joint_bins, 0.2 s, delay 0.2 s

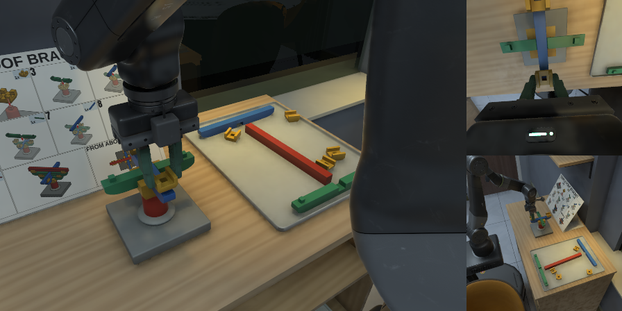R joints -20 25 101 0 54 20, 454 75 161, 0 0 -100, 0 -100 0, 33. Torso joints 405. Base. Camera 49 217 488, 68 -46 -57, -55 -84 2

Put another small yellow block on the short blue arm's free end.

128 128 130 127 124 127 53 128 128 128 128
